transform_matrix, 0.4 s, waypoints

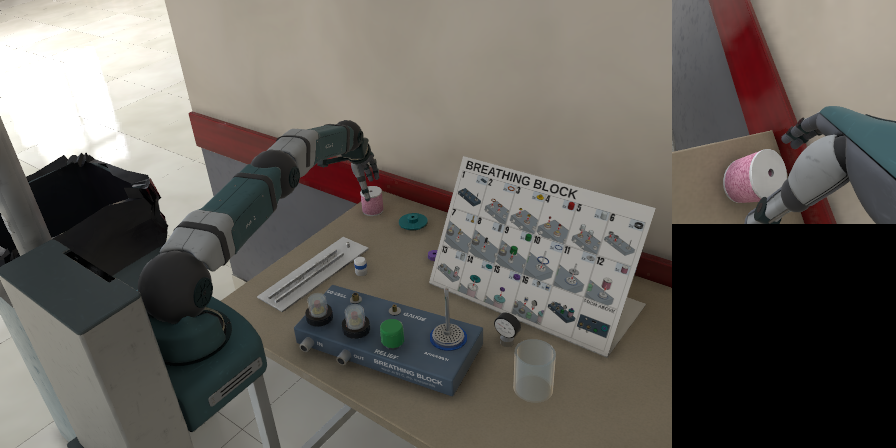R 821 254 78, 9 -15 -98, 85 52 0, 90, tips 15 -6 125, 21 98 125, 4 102 125. Base. Camera -354 -816 996, 58 61 -54, 66 -74 -12
matrix: -0.512 0.854 0.089 0.821 0.841 0.520 -0.152 0.254 -0.176 -0.003 -0.984 0.078; gripper: 0.090; thumb: 0.015 -0.006 0.125; index: 0.021 0.098 0.125; middle: 0.004 0.102 0.125
base: 0.000 0.000 0.000

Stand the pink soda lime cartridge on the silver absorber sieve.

matrix: -0.513 0.854 0.089 0.822 0.840 0.521 -0.149 0.253 -0.174 -0.002 -0.985 0.056; gripper: 0.077; thumb: 0.015 0.000 0.125; index: 0.021 0.091 0.125; middle: 0.004 0.091 0.125
